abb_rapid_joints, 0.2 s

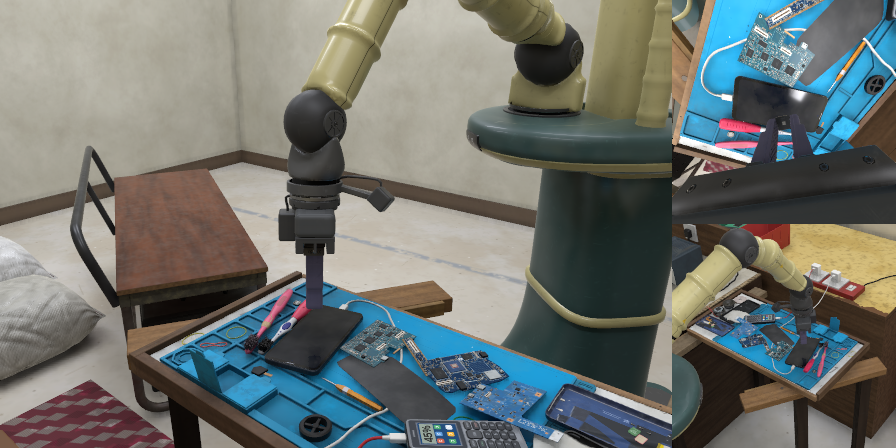R joints -37 59 2 83 4 33 38, 521 380 73, 3 11 -99, 5 99 11, 18. Torso joints 655. Camera 554 1034 419, -9 -93 -35, -100 10 -1
MoveAbsJ [-36.7,58.8,2.3,82.6,3.6,33.2,37.8], vmax, fine, tool0;
g_MoveTo 18.3;
Set_torso [655.0];

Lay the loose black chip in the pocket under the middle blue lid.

MoveAbsJ [-38.6,62.9,-1.4,72.1,9.1,35.9,49.6], vmax, fine, tool0;
g_MoveTo 13.3;
